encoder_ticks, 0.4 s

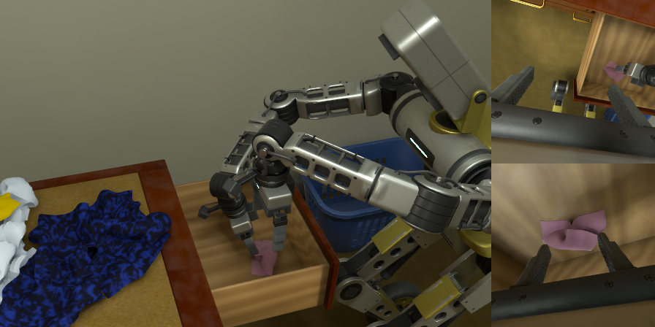R joints 76 26 -94 70 97 -88 -129, 458 -141 627, -34 5 -94, -14 -99 0, 70. L joints 120 19 -105 65 117 -97 44, 518 116 940, 0 0 -100, 0 -100 0, 110. Torso joints 211. Camera 853 943 1802, -25 -74 -62, -95 31 3
2911,2343,976,2840,3154,1044,577,70,3408,2266,853,2793,3381,939,2553,110,211

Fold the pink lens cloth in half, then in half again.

2912,2373,967,2919,3101,1093,602,64,3409,2266,853,2793,3381,939,2554,110,211
